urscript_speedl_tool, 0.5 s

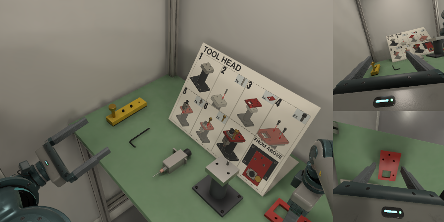R 342 759 391, -1 100 0, -73 -1 -68, 94. L -220 689 619, 78 -23 58, 61 10 -79, 128. Base. Camera 788, 0 69 73, 100 0 0

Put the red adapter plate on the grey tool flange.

speedl(in_tool([0.000, 0.000, 0.014, 0.00, 0.00, 0.00]), a=5) # right
rq_move(67) # right
speedl(in_tool([0.000, 0.000, 0.000, 0.00, 0.00, 0.00]), a=5) # left
rq_move(0) # left
set_base([0.000, 0.000, 0.000])
